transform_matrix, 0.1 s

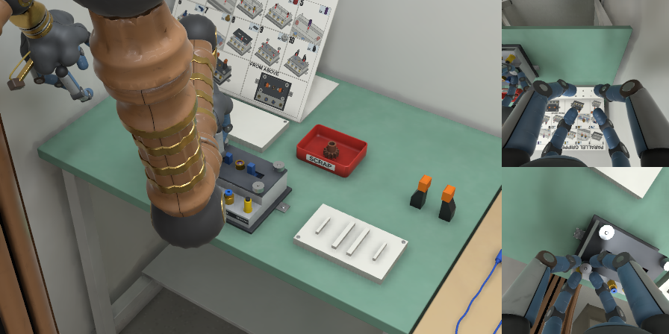R 475 73 85, 0 0 -100, -18 -98 0, 28, tips 0 -24 178, 24 0 179, 0 24 178, -23 -1 178. L 380 304 221, 46 6 -88, -72 61 -33, 50, tips 0 35 179, 35 0 179, 0 -35 179, -34 0 179. Base. Camera -348 -800 1102, 56 50 -66, 67 -74 0
right matrix: 0.983 -0.182 -0.003 0.475 -0.182 -0.983 -0.001 0.073 -0.002 0.002 -1.000 0.085; gripper: 0.028; thumb: 0.000 -0.024 0.178; index: 0.024 0.000 0.179; middle: 0.000 0.024 0.178; ring: -0.023 -0.001 0.178
left matrix: -0.520 -0.718 0.462 0.380 -0.788 0.612 0.065 0.304 -0.329 -0.330 -0.885 0.221; gripper: 0.050; thumb: 0.000 0.035 0.179; index: 0.035 0.000 0.179; middle: 0.000 -0.035 0.179; ring: -0.034 0.000 0.179
base: 0.000 0.000 0.000

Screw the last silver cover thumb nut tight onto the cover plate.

right matrix: 0.973 0.231 -0.003 0.475 0.231 -0.973 -0.003 0.073 -0.004 0.002 -1.000 0.085; gripper: 0.030; middle: 0.000 0.024 0.179; ring: -0.024 -0.001 0.178
left matrix: -0.520 -0.718 0.462 0.380 -0.788 0.613 0.065 0.304 -0.330 -0.330 -0.885 0.221; gripper: 0.049; thumb: 0.000 0.034 0.178; index: 0.035 0.000 0.178; middle: 0.000 -0.034 0.178; ring: -0.034 0.000 0.178
